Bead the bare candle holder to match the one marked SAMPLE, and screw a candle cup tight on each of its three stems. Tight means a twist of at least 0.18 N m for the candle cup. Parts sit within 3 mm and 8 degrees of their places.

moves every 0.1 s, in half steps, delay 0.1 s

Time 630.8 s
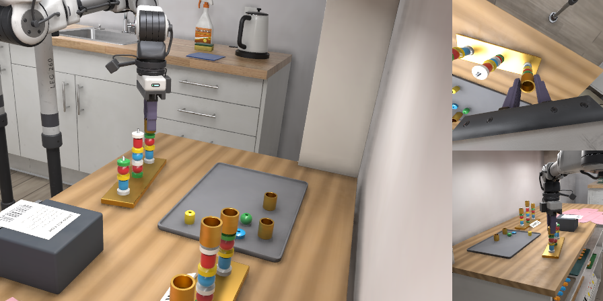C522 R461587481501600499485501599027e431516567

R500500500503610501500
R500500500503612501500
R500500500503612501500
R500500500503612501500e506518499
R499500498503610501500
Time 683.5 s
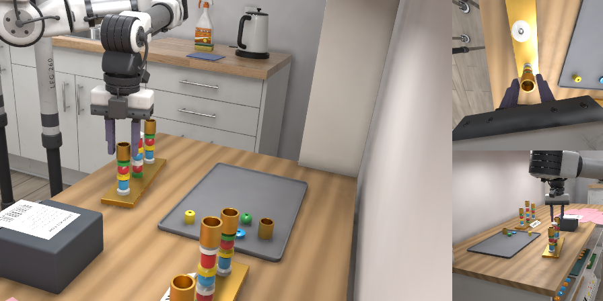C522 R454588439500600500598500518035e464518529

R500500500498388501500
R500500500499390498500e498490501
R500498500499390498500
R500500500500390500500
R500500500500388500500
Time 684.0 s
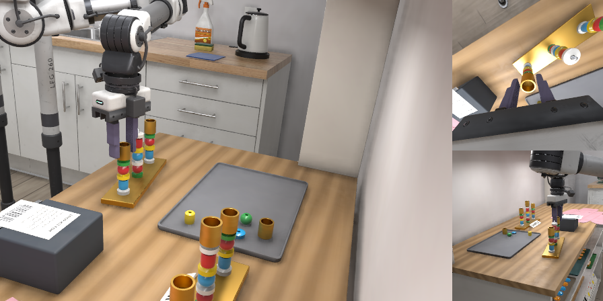C522 R454587439500600499535501594035e463514529

R500500500500388500500
R500500500500390500500
R500500500500390500500
R500500500499396498482
R500500500499432498500
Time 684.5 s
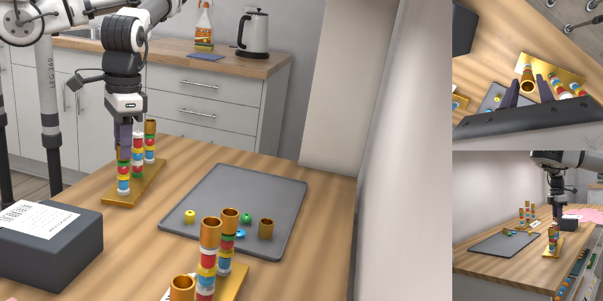C522 R454588439500600500437500578035e462508527

R500500500500472500500
hold
hold
hold
hold
R500500500500546500500
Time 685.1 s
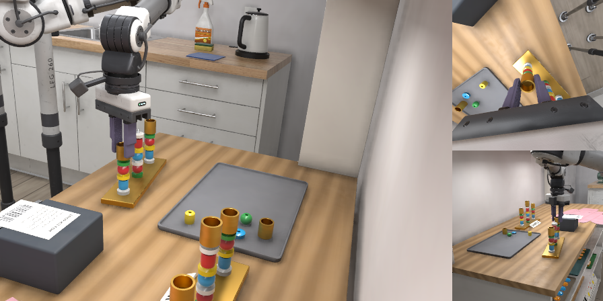C522 R454588439500600500422500563027e462507527

R500500500501592502500e506526506
R500500500501610502500
R500500500501610502500
R500500500501612502500
R500500500503612501500
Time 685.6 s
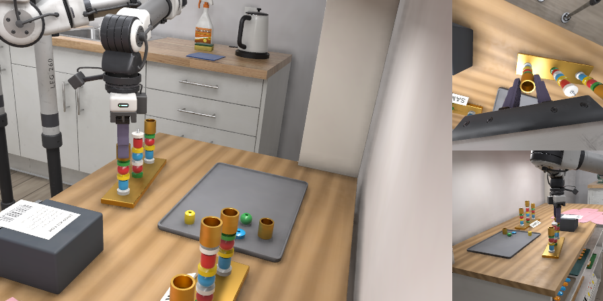C522 R454588439500600499496501600027e463513529

R500500500502610499500
R500500500502610499500
R500500500502612499500
R499500498502612499500e505520497
R499500498502612499500
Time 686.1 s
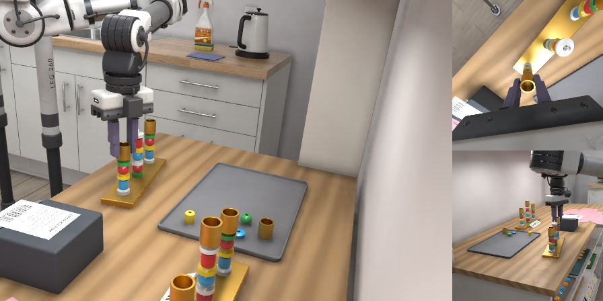C522 R454588440500600499584501554027e464517530

R499500498502612499500
R499500498502610499500
R499500498502610499500
R499500498500612500500
R499500498500612500500
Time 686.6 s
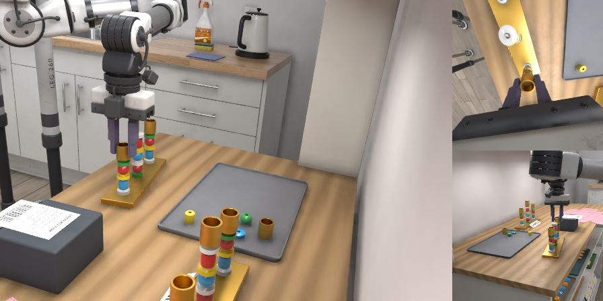C522 R455588440500600500590500456027e464521530

R497500499500612500500e502518499
R497500499500612500500
R497500499503612501500
R497500499503610501500
R497500499503610501500
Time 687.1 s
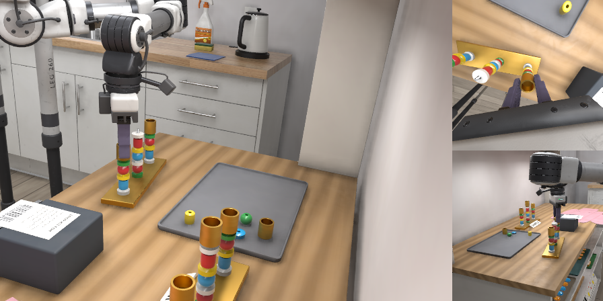C522 R455588440500600499507499400027e465524530

R497500499503612501500
R497500499503612501500
R497500499503612501500e504514498
R497500499502612499500
R498500501502604499514
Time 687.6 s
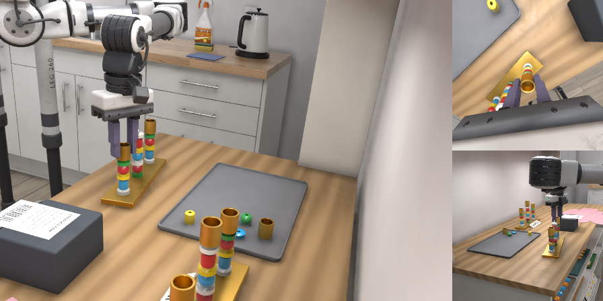C522 R455588439500600499418499443027e465527530

R498500501502566499508
R498500501502524499500
R498500501502492499500
R498500501502472499500
R498500501502464499500
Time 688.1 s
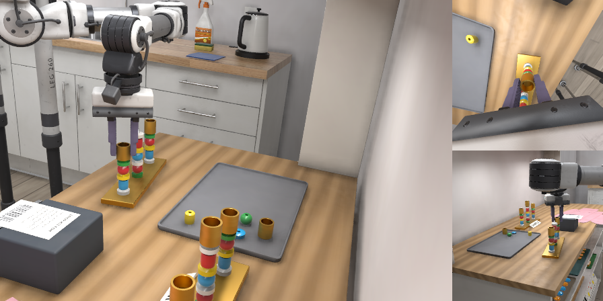C522 R455588439500600499403500474027e465528530

R498500501502462499500
R500500500500462500500
R500500500500458500500
R500500500500432500500
R500500500499404498500
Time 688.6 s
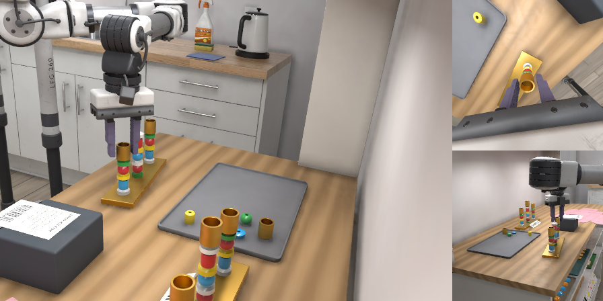C522 R454588439500600500421500439035e465526530

R500500500499392498500e500498500
R500500500500390500500
R502500499498390501500
R500500500500390500500
R500500500500388500500
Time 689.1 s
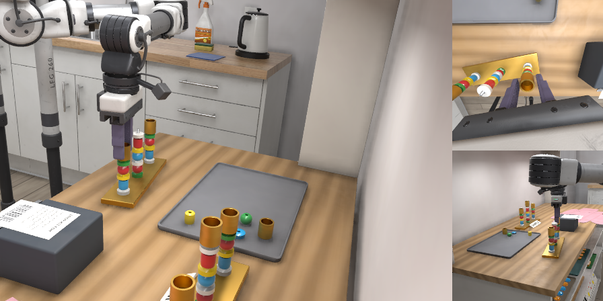C522 R455588439500600500509500400035e465524529

R500500500499388498500
R500500500499390498500
R500500500498390501500
R500500500498388501500
R501500502500388500500
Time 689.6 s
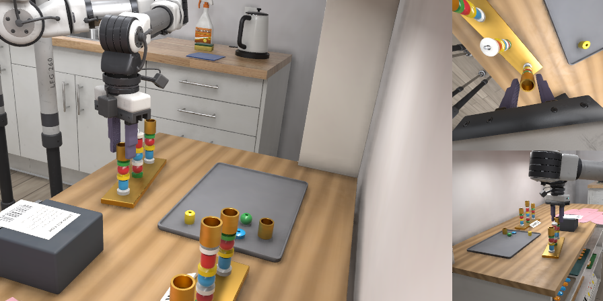C522 R454588439500600500590500457035e464520529

R500500500499390498500
R500500500499390498500
R500498500500390500500e498490501
R500498500500388500500
R500500500499388498500
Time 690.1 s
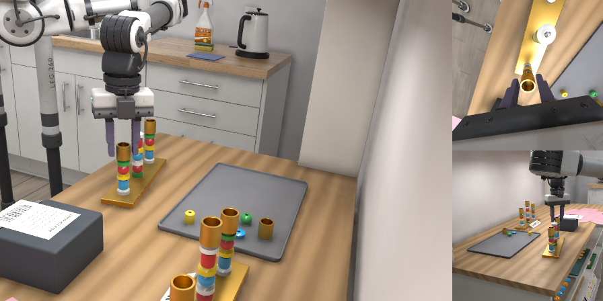C522 R455588439500600500583500556035e464517529

R500500500499390498500
R500500500498390501500
R500500500498390501500e497488499
R500500500500388500500
R500500500500388500500
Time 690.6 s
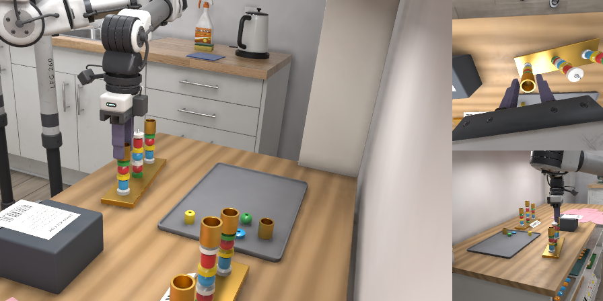C522 R455588439500600500494500600035e463512528

R500500500499390498500
R500500500499398498482
R500500500500434500500
R500500500500472500500
hold
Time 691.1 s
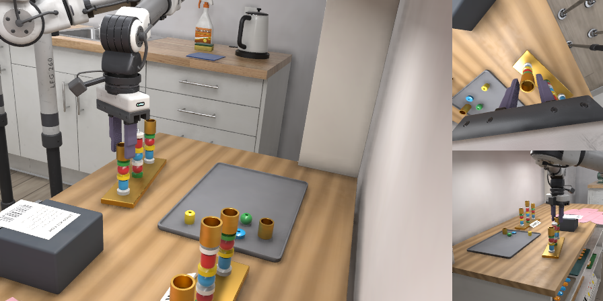C522 R454588439500600500423500564035e462507528

hold
hold
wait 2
R500500500500542500500e503516501
R500500500501586502500
R500500500501602502500
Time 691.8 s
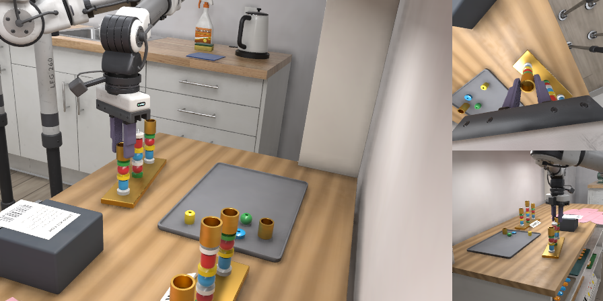C522 R454588439500600499438501578027e462510528

R500500500503604501500
R500500500503604501500
R500500500503604501500
R500500500503604501500
R500500500503604501500e505520497
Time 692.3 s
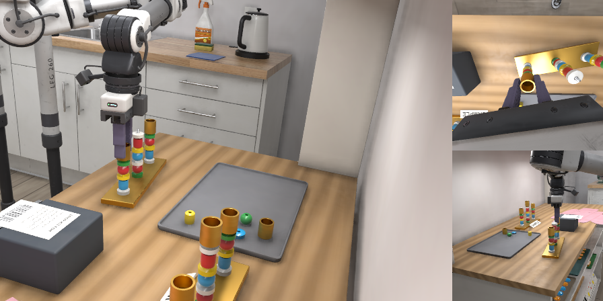C522 R454588439500600499529501596027e463514529

R500500500502602499500
R499500498502602499500
R499500498502604499500
R499500498502604499500
R499500498502604499500
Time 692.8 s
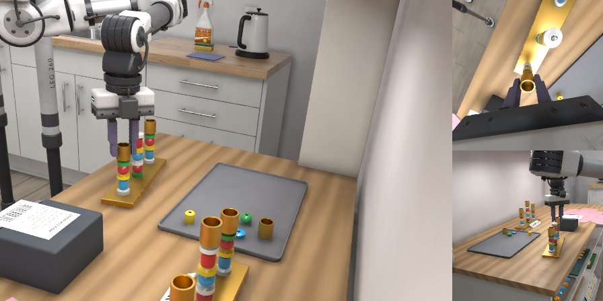C522 R455588440500600499595500531027e464519530

R499500498502604499500
R499500498502604499500e504514498
R499500498500604500500
R499500498500604500500
R499500498500604500500
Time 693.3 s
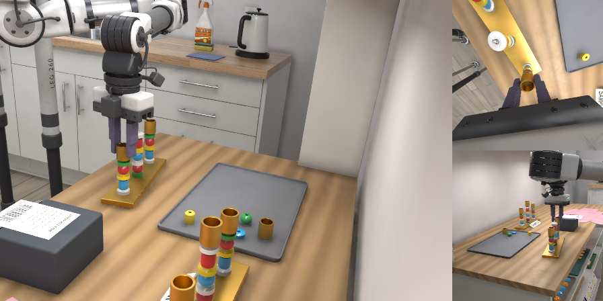C522 R455588440500600500579500439027e464522530

R497500499500604500500
R497500499502598499515
R497500499502564499508
R497500499500520500500
R497500499500468500500
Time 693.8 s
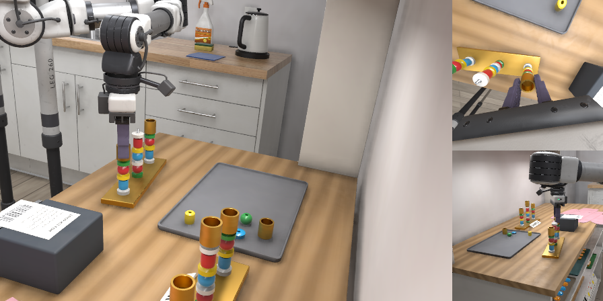C522 R455588440501600499515499401027e464523530

R497500499500428500500e502500495
R500500500500410500500
R500500500498406501500
R500500500498406501500
R500500500500408500500
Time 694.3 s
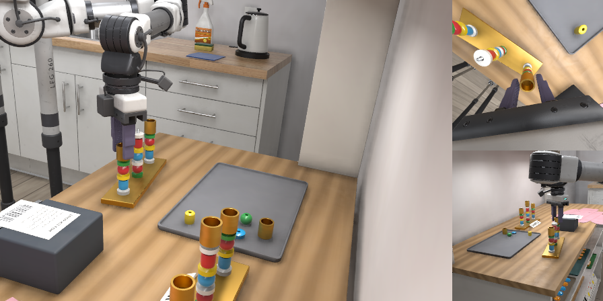C522 R454588439500600500575500434035e464522529

R500500500500408500500
R500500500499408498500
R501500502499406498500
R500500500498412501482
R500500500498444501500
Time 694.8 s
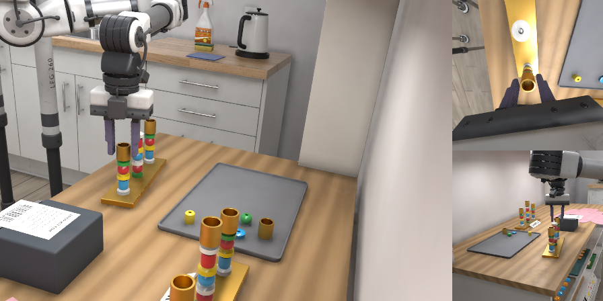C522 R454588439500600500599500514035e464518529

R500500500500478500500
hold
hold
R498500501500500500500
hold
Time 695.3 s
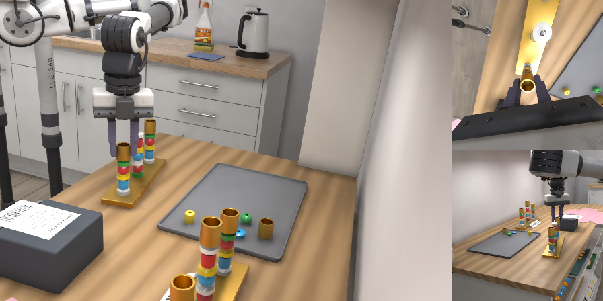C522 R455588439500600500595500532027e464518529

hold
hold
R497500499500536500500
R497500499500570500500
R498500501500584500500
R498500501500586500500e501516502
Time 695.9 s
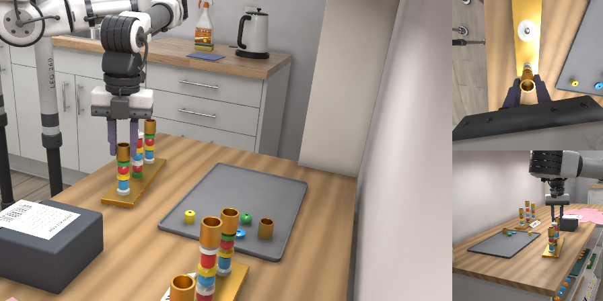C522 R455588439500600499600500492027e464519529

R498500501502586499500
R499500498502586499500
R499500498503588501500
R500500500501590502500
R500500500501582502500
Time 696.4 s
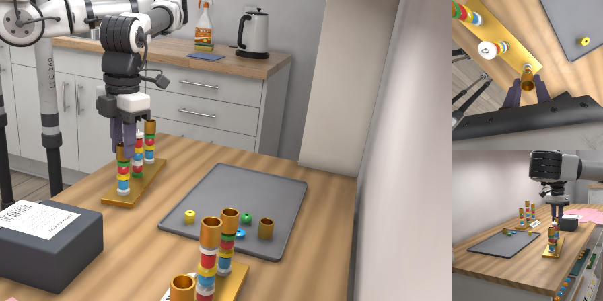C522 R455588439500600500564499423027e464522530

R500500500500572500500
R499500498500560500500
R499500498502550499500e504514498
R499500498502534499500
R500500500500520500500
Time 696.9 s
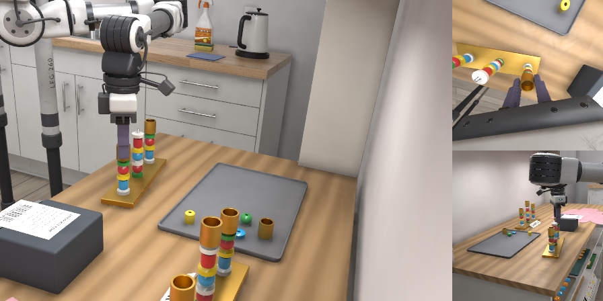C522 R455588439501600500520499402027e465525530

R500500500500500500500
hold
hold
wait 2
R500500500500500500500
R500500500500510500500
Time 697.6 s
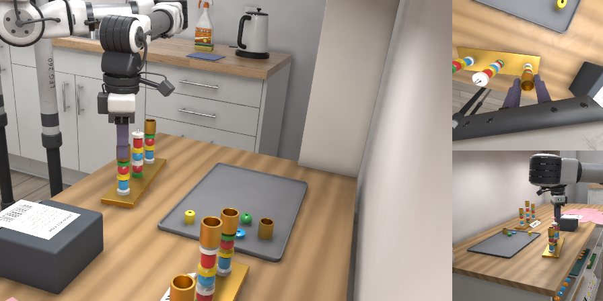C522 R454588439501600500519499402027e465525530

R500500500501520502500
R500500500501528502500
R500500500501528502500
R500500500502518499500
R500500500502508499500
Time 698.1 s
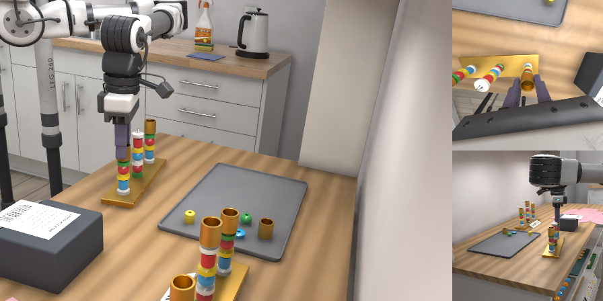C522 R454588440500600500502500400028e465525530

hold
hold
R500500500500502500514
R500500500500502500510
hold
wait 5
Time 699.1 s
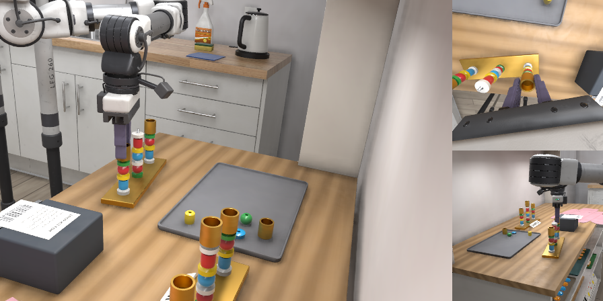C522 R454588439500600500500500400037e465525530

hold
hold
R500492500
R500478500
R508462498
R521452493
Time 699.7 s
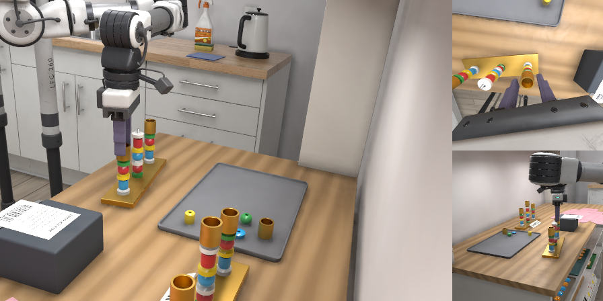C522 R455583439500600500500500400037e464523530

R544462485
R572486474500502500500
R592508468500504500500
R597524465500504500500
R597532465500504500500
